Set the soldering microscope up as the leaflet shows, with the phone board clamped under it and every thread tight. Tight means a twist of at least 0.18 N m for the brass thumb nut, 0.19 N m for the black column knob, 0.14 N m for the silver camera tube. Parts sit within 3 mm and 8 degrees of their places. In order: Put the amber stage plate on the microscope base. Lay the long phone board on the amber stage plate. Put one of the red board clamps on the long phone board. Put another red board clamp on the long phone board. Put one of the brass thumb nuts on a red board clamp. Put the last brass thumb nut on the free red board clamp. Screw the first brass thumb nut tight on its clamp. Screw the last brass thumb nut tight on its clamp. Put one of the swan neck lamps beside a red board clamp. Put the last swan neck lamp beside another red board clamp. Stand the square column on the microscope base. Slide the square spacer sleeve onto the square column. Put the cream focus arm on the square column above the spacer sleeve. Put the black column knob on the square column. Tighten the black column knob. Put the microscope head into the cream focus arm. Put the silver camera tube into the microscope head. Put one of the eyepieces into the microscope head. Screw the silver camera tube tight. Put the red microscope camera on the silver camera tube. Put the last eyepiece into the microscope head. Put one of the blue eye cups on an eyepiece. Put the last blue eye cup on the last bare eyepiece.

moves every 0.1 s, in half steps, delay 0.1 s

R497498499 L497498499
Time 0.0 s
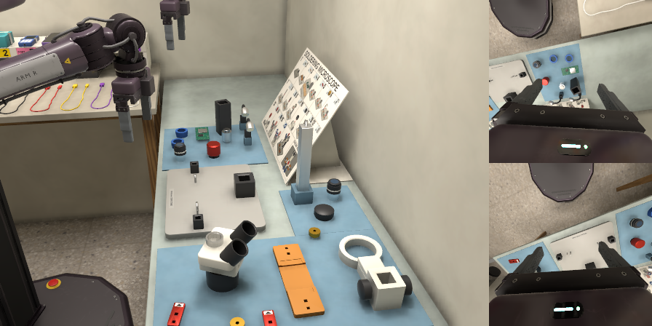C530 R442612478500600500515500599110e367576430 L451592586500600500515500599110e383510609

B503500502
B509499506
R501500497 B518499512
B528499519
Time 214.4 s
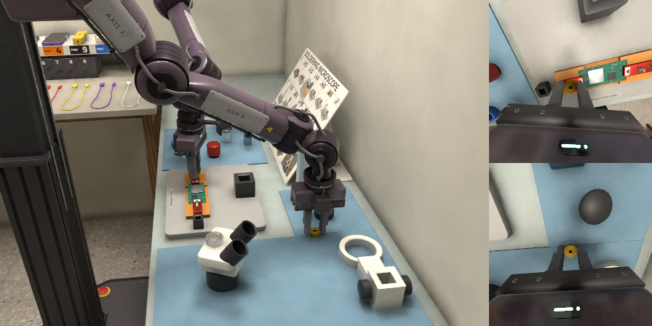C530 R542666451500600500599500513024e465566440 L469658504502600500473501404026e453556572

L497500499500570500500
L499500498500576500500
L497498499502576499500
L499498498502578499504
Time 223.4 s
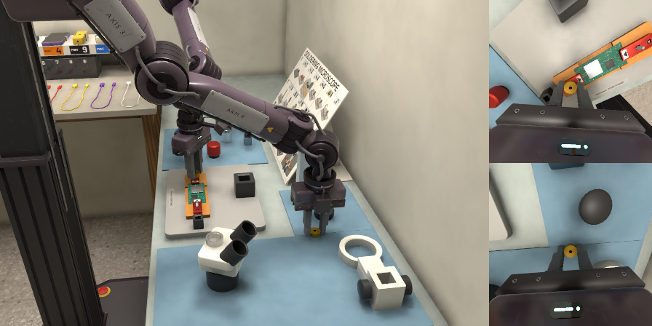C530 R542666451500600500599500513024e465567440 L468658504501600499452500412038e456554572

L500500500
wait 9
L497498499500500500461
hold
hold
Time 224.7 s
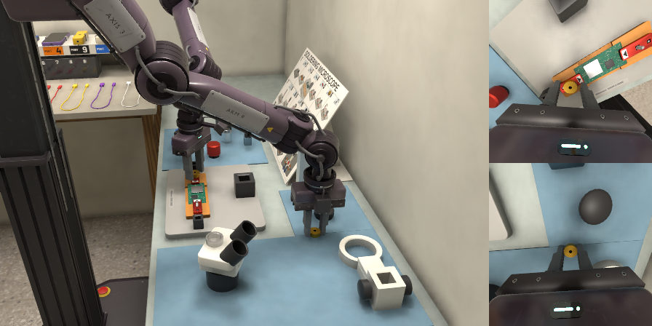C530 R542666451500600500599500513024e465566440 L468658504501600499452500412039e456554572

hold
hold
L499500498
hold
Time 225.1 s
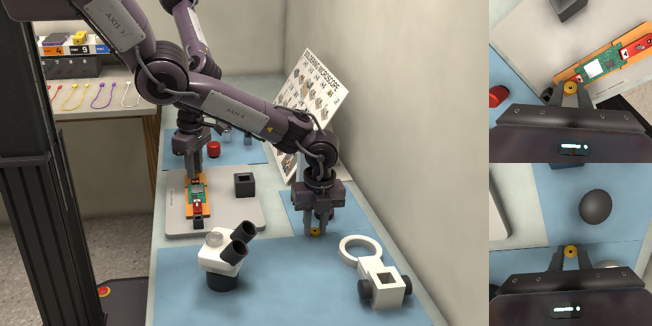C530 R542666451500600500599500513024e465566440 L468658504501600500452500412024e456554572

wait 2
L499500498500504500500
L499500498500506500500
L499500498500508500500
hold
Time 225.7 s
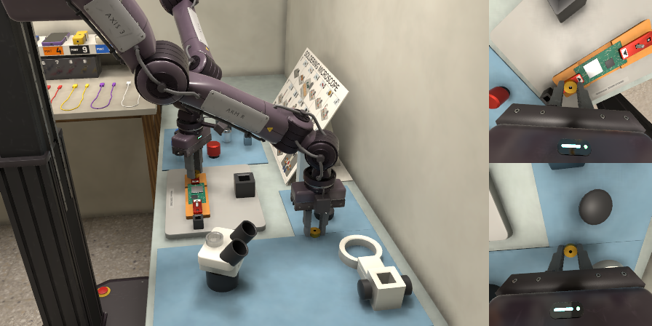C530 R542666451500600500599500513024e465566440 L468658504501600500449500414024e456554572

L499500498500504500500
L497500499500504500500
hold
L497500499500504500500
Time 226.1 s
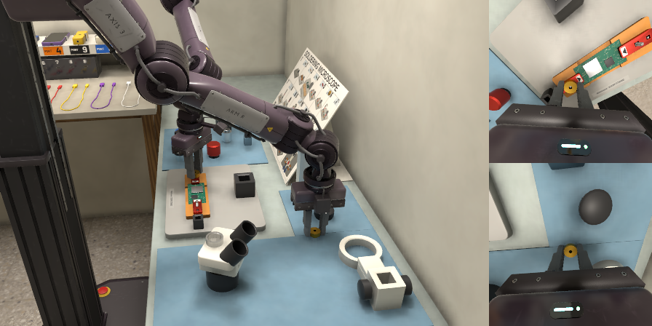C530 R542666451500600500599500513024e465566440 L468658504501600500448500415024e456554572

hold
L497500499500504500500
L497500499500506500500
hold
